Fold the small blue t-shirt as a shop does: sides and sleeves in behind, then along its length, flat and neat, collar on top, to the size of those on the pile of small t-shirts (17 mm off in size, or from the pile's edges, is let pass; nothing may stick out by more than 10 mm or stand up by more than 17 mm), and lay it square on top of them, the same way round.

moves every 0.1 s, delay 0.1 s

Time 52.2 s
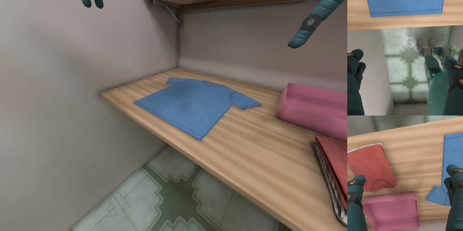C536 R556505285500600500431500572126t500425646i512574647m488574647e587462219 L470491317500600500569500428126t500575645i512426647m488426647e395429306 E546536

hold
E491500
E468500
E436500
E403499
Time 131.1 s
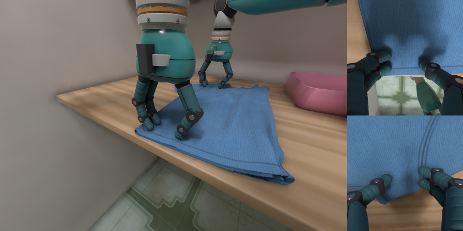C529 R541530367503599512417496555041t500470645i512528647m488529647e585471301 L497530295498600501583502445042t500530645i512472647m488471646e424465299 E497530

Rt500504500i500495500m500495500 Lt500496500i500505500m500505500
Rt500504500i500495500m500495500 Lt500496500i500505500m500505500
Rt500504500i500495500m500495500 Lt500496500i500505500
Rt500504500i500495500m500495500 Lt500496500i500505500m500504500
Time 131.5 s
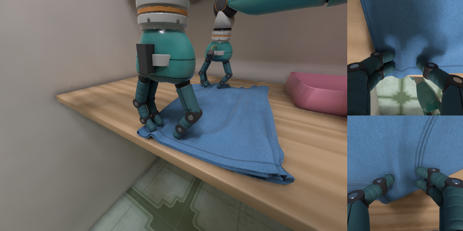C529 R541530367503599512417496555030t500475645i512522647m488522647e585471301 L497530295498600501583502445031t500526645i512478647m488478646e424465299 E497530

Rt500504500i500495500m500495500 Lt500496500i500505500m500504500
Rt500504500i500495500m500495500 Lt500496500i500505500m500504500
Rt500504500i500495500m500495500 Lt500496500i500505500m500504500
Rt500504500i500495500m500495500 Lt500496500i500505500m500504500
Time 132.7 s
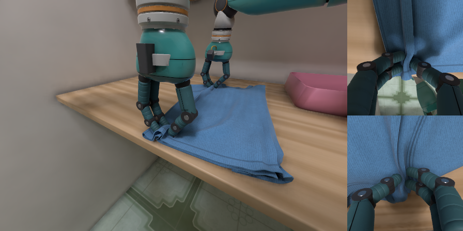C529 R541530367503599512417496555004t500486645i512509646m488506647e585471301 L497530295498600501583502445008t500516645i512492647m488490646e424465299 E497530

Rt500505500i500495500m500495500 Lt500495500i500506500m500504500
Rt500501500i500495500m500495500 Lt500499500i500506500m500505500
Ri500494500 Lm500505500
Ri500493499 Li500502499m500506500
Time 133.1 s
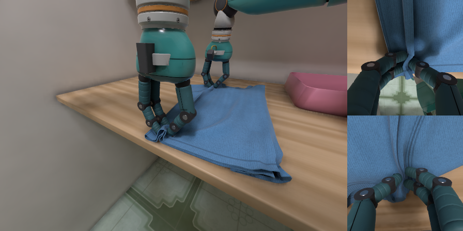C529 R541530367503599512417496555002t500486647i512507647m488504648e585471301 L497530295498600501583502445003t500514646i512496648m488493647e424465299 E497530

Rt500507497i500496498m500495497 Lm500506500
Rt500513495i500493496m500491495 Lt500495498i500505498m500503498
Rt500518493i500490495m500488494 Lt500490497i500509497m500505497
Rt500517493i500490495 Lt500486494i500512495m500508495
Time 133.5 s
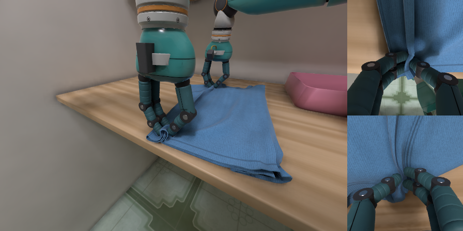C529 R541530367503599512417496555000t500486646i512505647m488503647e585471301 L497530295498600501583502445001t500514646i512497647m488496647e424465299 E497530

Lt500485494i500512494m500509495
Lt500486494
hold
Li500511495
hold
R501503500
R501502500 L500502501
R501500500501500500500 L500500501
R501499499 L500499501
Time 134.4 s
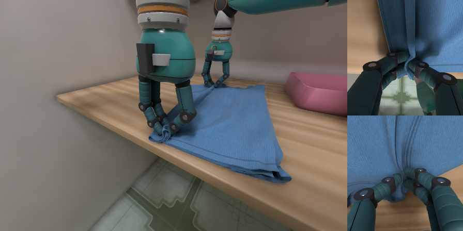C529 R541530367503599512416496555000t500487646i512505647m488503647e585471301 L497530295498600501583502445000t500513645i512498647m488497646e424465299 E497530

R501498498501500499500 L501497500
R501495497501500499500 L502495500
R501493498502500499500 L502494499500500499500
R502493498503500498500 L503493498
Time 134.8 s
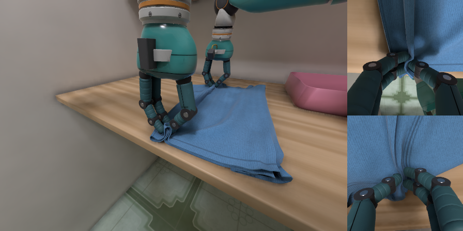C529 R541528366504599514416496555000t500487646i512505647m488503647e586470301 L498529295498600501583502445000t500512645i512498647m488497645e424464299 E497530

R503492497503501497500 L504491498
R505490495504501497500 L506490497499500500500
R507488494505500497500e512490496 L507489496
R508488492504500497500 L508488494
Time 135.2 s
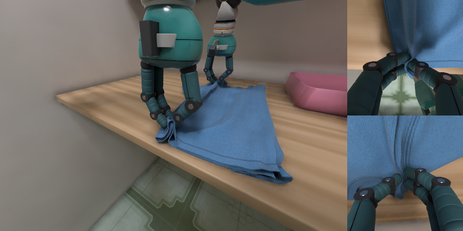C529 R543525365508598519417496555000t500487646i512505647m488503647e589468300 L499525294499600501583501445000t500512645i512498647m488497645e426462299 E497530

R509487492503500497500 L510488494500500499500
R509489492503500497500 L510489494
R508489494503500498500 L509490495
R507491495503500498500 L508491495
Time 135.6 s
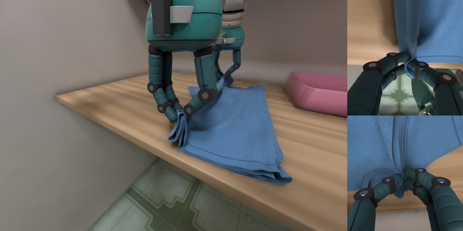C529 R547519361513596525416497555000t500487646i512505647m488503647e596464297 L504519291500600500583501445000t500512645i512498647m488498645e430459300 E497530

R504495497
L501499499
R500500500 L500500500
hold
hold
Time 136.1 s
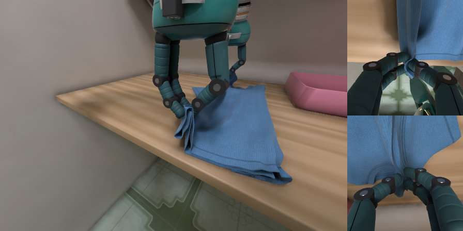C529 R548517361514595527416497555000t500487646i512505647m488503647e597463296 L505518290500600500584500445000t500512645i512498647m488498645e432458300 E497530

hold
R502498498501500499500 L502498499
R504495496502500499500 L505496498
R506492495503501498500 L507493496
R506491495503501498500 L507492495e506492501
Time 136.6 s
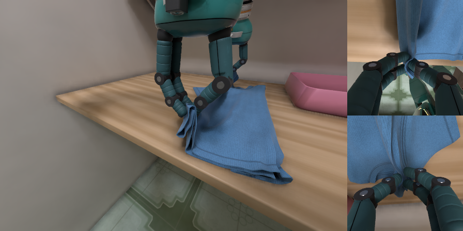C529 R549516360515595529416497555000t500487646i512505647m488503647e599463296 L506517290500600500583500445000t500512645i512498647m488498645e433458300 E497530

R506491495503500498500 L507491495e509491500
R508491494504500498500 L508492494499500500500
R510490493504500497500 L509490494
R510491491504500497500 L509490493
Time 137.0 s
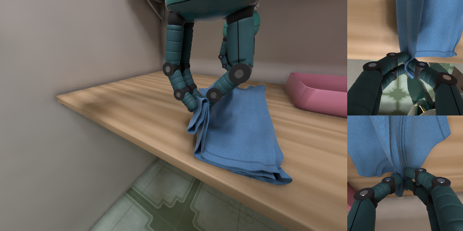C529 R553511357518592534416496555000t500487646i512505646m488503647e603460293 L510513287500600500583500445000t500512645i512498647m488498645e437454301 E497530

R509488492504500497500 L510489494
R509487493504500497500 L511489495
R509487494504501497500 L510488494
R510487494504501497500 L510488493
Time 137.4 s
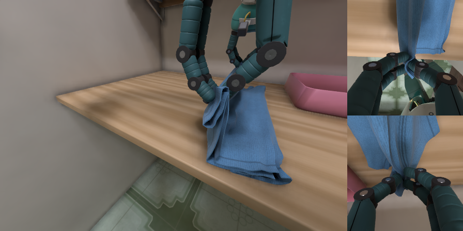C529 R557506354523589540416497555000t500487646i512505646m488503647e607457290 L515508284500600500583500445000t500512645i512498647m488498645e442451300 E497530

R509487494504500497500 L509488494
R509488494504500498500 L508489494
R508490494504500498500 L508490494
R509490495503500497500 L507490494
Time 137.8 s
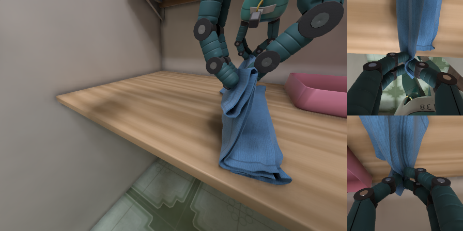C529 R561501351526586545416496555000t500487646i512505646m488503647e610455288 L518503282500600500583500445000t500512645i512498647m488498645e446449300 E497530

R508490495503500498500 L507490495
R507490496503501498500 L506491496
R506492496502501498500 L505492496
R505494497502500499500 L504494496
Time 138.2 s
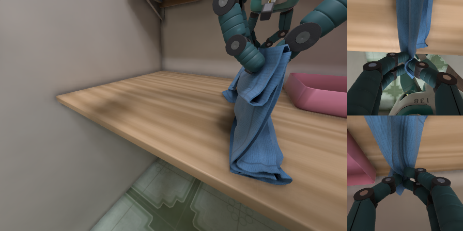C529 R564497349529582549417496555000t500487646i512505646m488503647e613453285 L521499280500600500583500445000t500512645i512498647m488498645e449446299 E497530

R503497498 L503497498
hold
L500500500
hold
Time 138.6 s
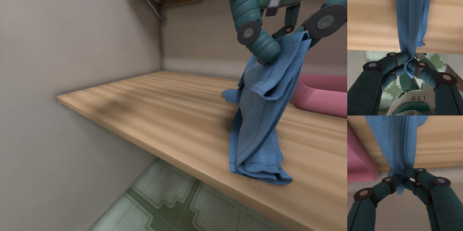C529 R566495348529581550417496555000t500487646i512505646m488503647e614453284 L522498279500600500583500445000t500512645i512498647m488498645e451445299 E497530

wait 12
R499501501 L498500501
R498502503499500499500 L496501502500500499500
R496503504 L495502503
R494503505 L494503504
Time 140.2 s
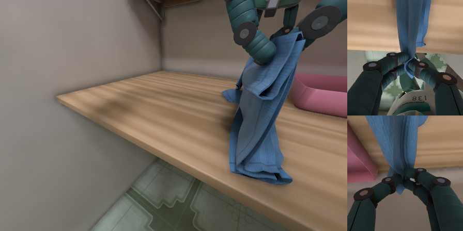C529 R565496349530581550417497555000t500487646i512505646m488503647e613453285 L521498279500600500583500445000t500512645i512498647m488498645e449446299 E497530

R494503505499500500500 L494504504
R494504505 L494504504499500499500
R493505505499500500500 L494504504
R492505505498500500500 L493504505499500499500
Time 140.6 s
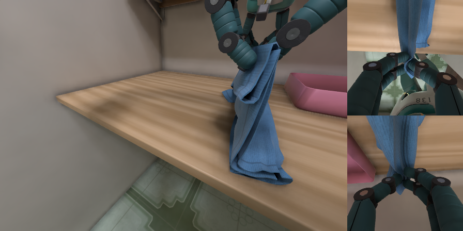C529 R563497351530582549417498555000t500487646i512505646m488503647e611454287 L519499281501600499583498445000t500512645i512498647m488498645e446447300 E497530

R492506505 L493505505
R493507505498500499500 L492505505500500499500
R493507506497500499500e491500507 L492506506500500499500
R492507506497500500500 L492507507499500499500
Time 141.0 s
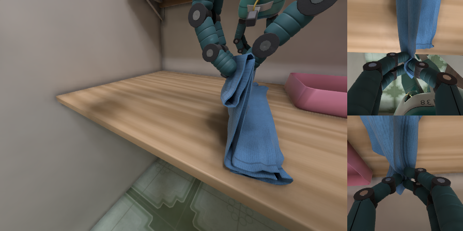C529 R559500353531584546417501555000t500487646i512505646m488503647e606455291 L515502283503600498583497445000t500512645i512498647m488498645e440450300 E497530

R492509506496500501500 L492509507499500499500
R492509507496500501500 L492509507499500498500
R491510506496500500500 L492510506
R491510506496500500500 L492510506499500499500
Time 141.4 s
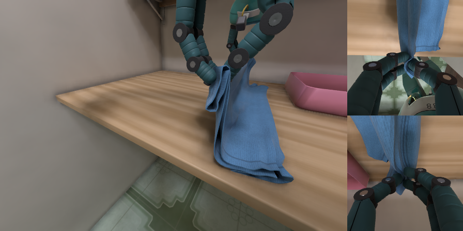C529 R556504356530586541417503555000t500487646i512505646m488503647e601457294 L512505286505600497583494445000t500512645i512498647m488498645e435453301 E497530

R491510507496500500500 L492511506499500499500
R492511508496500500500 L492512506499500498500
R492510508495500500500 L492512506499500498500
R492510507495500500500 L492511505499500498500
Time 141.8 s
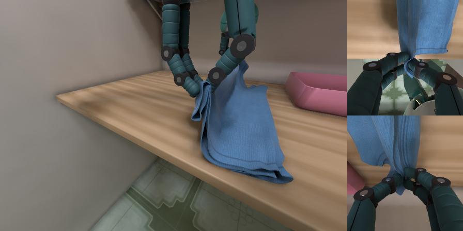C529 R552508359530588536417506555000t500487646i512505646m488503647e597458297 L509509289507600495583492445000t500512645i512498647m488498645e431456300 E497530

R494506504497500500500 L495506503
L498502501
hold
hold
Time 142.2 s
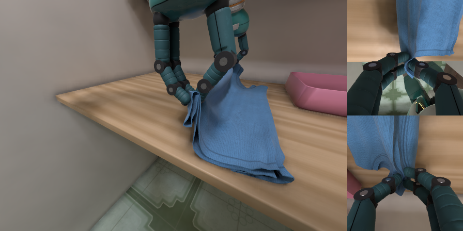C529 R550510361530590531417509555000t500487646i512505646m488503647e593460299 L507512290509599494583490445000t500512645i512498647m488498645e428459300 E497530

hold
hold
hold
R500502501499500500500 L499502501499500499500
R498504502498500500500 L499504501499500498500e494501499
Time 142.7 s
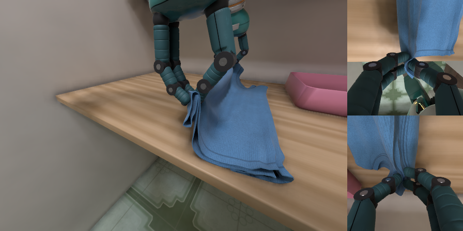C529 R550511361530590531417509555000t500487646i512505646m488503647e593460299 L507512290509599494583489445000t500512645i512498647m488498645e427459300 E497530

R497507503497501500500 L497506502498500497500
R496507503497501500500 L496507503498500497500
R496508504497500500500 L496508503498500497500
R496508504497500500500 L496508504498500497500
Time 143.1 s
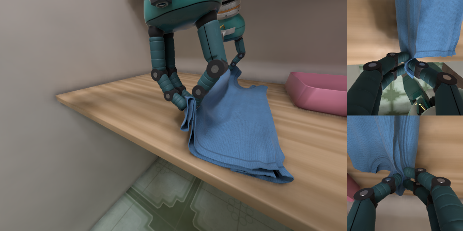C529 R549513362530591527417511555000t500487646i512505646m488503647e590461300 L506515291513599492583485446000t500512645i512498647m488498645e424461299 E497530

R495507504497500500500 L495509504498500496500
R495507505497500499500 L495509503497500496500
R495507505496500499500 L495509503497500496500
R495508505496501500500 L494509505498500496500
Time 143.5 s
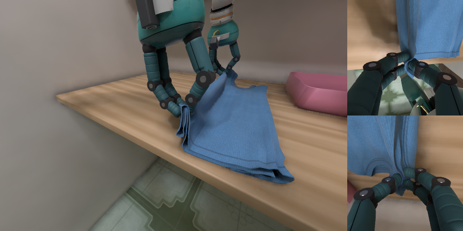C529 R547517364531592522417515554000t500487646i512505646m488503647e586463302 L504519293518598488581478446000t500512645i512498647m488498645e419465298 E497530

R495509505496501500500 L494509505498500496500
R496509506495500500500 L494508504497500496500
R495508506495500499500 L495507504497500495500
R495507506496501499500 L494507505497500496500
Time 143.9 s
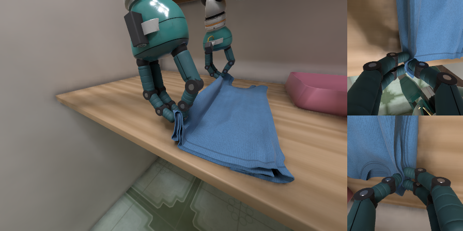C529 R545520366531594515418519554000t500487646i512505646m488503647e579464303 L501522294524596484580471447000t500512645i512498647m488498645e414469296 E497530

R495507505496501500500 L493506505498500497500
R495506504 L493506505
R494505505498500500500 L494505505
R493504507498500500500 L494504505
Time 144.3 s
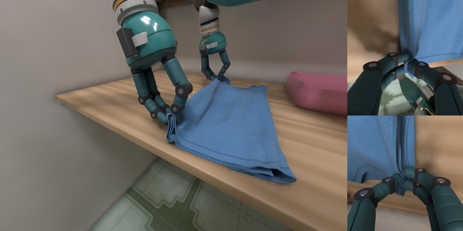C529 R542523368532594510418522554000t500487646i512505646m488503647e572466305 L499525297528594482579467448000t500512645i512498647m488498645e409472293 E497530

R493504507498500500500 L493503505500500499500
R493504506498500499500 L492503505
R493504505 L493503505
R493504504499501500500 L495503505499500500500
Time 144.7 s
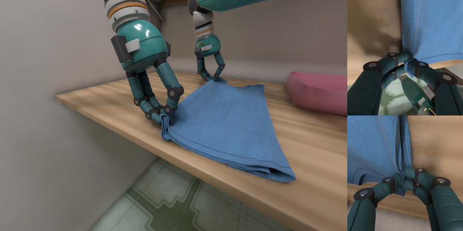C529 R539525371532594506419524553000t500487646i512505646m488503647e564466306 L496527299528594482579466448000t500512645i512498647m488498645e406473292 E497530

R495504504499501500500 L495503505
R495504504 L494503504
R495503504500500499500 L494503504
R496502503 L495503504
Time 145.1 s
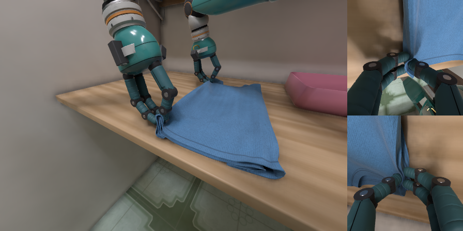C529 R537527372532595505419525554000t500487646i512505646m488503647e558467306 L493528301528594481578466448000t500512645i512498647m488498645e405473291 E497530

R496502502 L496502503
R497502502500500499500 L496502503
hold
hold
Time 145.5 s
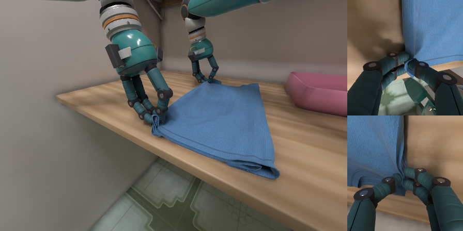C529 R535528373533594505420526553000t500487646i512505646m488503647e553467306 L491529302528594481578466448000t500512645i512498647m488498645e403474290 E497530

R501501500
hold
hold
hold
R501498499500500501500 L502498499501500501500
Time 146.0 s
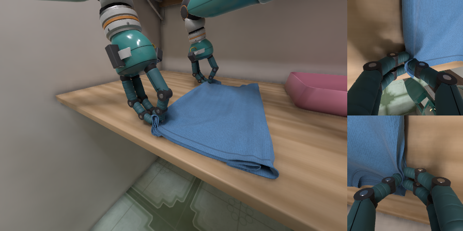C529 R536528374534594505420526554000t500487646i512505646m488503647e552468305 L491529302528594481579466448000t500512645i512498647m488498645e403474290 E497530

R503497498501499502500 L503497498502500502500
R504496497502499502500 L504496497502500503500
R504496497503500502500 L505495497502500503500
R503494497503500502500 L505494497502500503500
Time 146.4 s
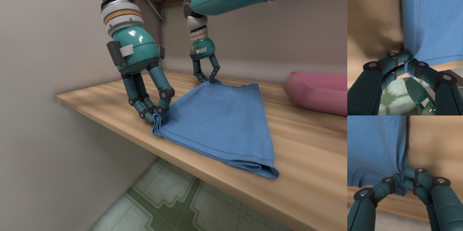C529 R537527373532595507419523553000t500487646i512505646m488503647e558467306 L492528302526595483579469448000t500512645i512498647m488498645e405472291 E497530

R504494496503500502500 L505493497502500503500
R505493495503500502500 L506492496502500503500
R507493495503500502500e521493498 L506492495502500504500
R507491495504500501500 L507491495502500504500
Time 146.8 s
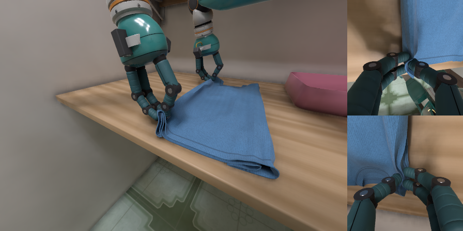C529 R538524371529595512418518554000t500487646i512505646m488503647e567467305 L495525300522597486581474447000t500512645i512498647m488498645e409470293 E497530

R507489494504499500500 L507491495502500503500
R507490493504499500500 L507490495502500502500
R507488494505500500500 L507487495502500503500
R508487494506500499500 L508485494501500503500
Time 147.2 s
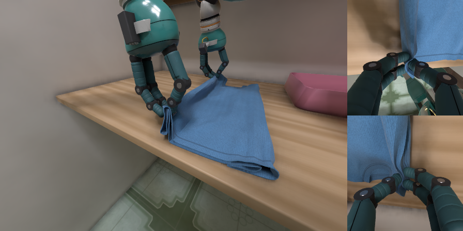C529 R541520369528594518417514554000t500487646i512505646m488503647e576464304 L497521298517598489582480446000t500512645i512498647m488498645e413466295 E497530

R508486493506499499500 L509485492501500503500
R509485493505499500500 L509485492502500503500
R509484493505499500500 L510485492502500503500
R510484492506500499500 L510485491502500503500
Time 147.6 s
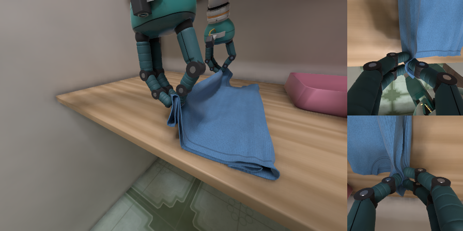C529 R545514366529592527417510555000t500487646i512505646m488503647e585461302 L501515295513599492583485446000t500512645i512498647m488498645e419462298 E497530

R510485491506500499500 L511485491502500503500
R511486491505500499500 L511485491502500503500
R511487491505500499500 L512486491501500503500
R511486492505500499500 L512485492501500502500
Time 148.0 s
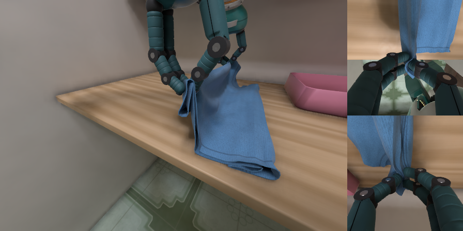C529 R550507362530589535417506555000t500487646i512505646m488503647e594458298 L506507291507600495583491446000t500512645i512498647m488498645e429455300 E497530

R511486492504500499500 L512484492501500502500
R510486491504500499500 L513484491501501502500
R510486491505500499500 L513484491502500502500
R512486491505500499500 L514485490502500502500
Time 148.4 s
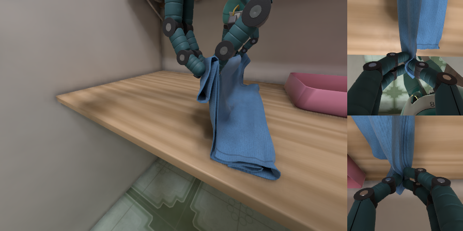C529 R554501358531586541417504555000t500487646i512505646m488503648e599456295 L511501288505600497583494445000t500512645i512498647m488498645e435451300 E497530

R513486490505500498500 L514486491501500502500
R512488490505500498500 L513487491501500503500e520485498
R511489490505500499500 L513488491e520485497
R512490490504500499500 L514489490501500501500
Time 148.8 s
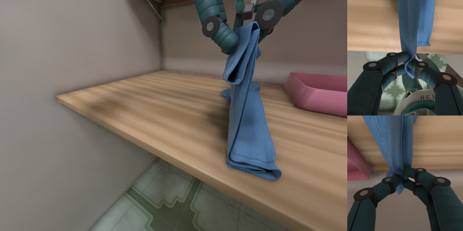C529 R559495354533582548417501555000t500487646i512505646m488503648e605453291 L517495283501600499584499445000t500512645i512498647m488498645e443445300 E497530

R513490490e514490488 L514489490
R514490490502500500500 L514489490
R513489491502500500500 L514489490
R513490491502500500500 L514491490
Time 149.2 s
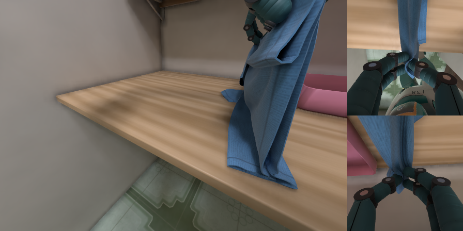C529 R565490350533579552417499555000t500487646i512505646m488503648e611449286 L523490279500600500584500445000t500512645i512498647m488498645e451440298 E497530

R513490492502500500500 L513492490
R514492492502500500500 L513494491
R513494492502500499500 L513496492
R512497492502500500500 L512498492
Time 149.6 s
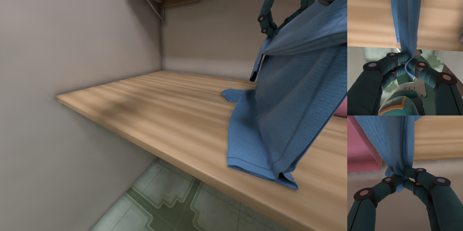C529 R571486346533577555417497555000t500487646i512505646m488503648e618447279 L529487274500600500584500445000t500512645i512498647m488498645e459437296 E497530

R510500493 L511499492499500499500
R506501496
R502500499 L502500499
hold
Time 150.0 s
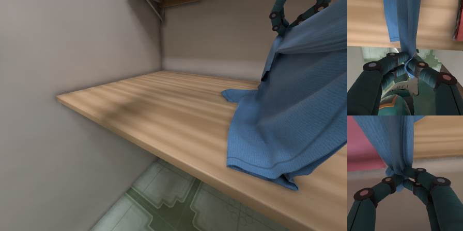C529 R575486343533576556416496555000t500487646i512505646m488503648e621446275 L533486272501600499584499445000t500512645i512498647m488498645e462437295 E497530

hold
hold
hold
R500500500
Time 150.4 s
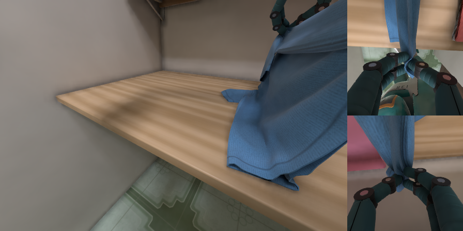C529 R575486343533576556416496555000t500487646i512505646m488503648e621446275 L533486272501600499584499445000t500512645i512498647m488498645e462437295 E497530

E499500
E485501
E460503
E433506
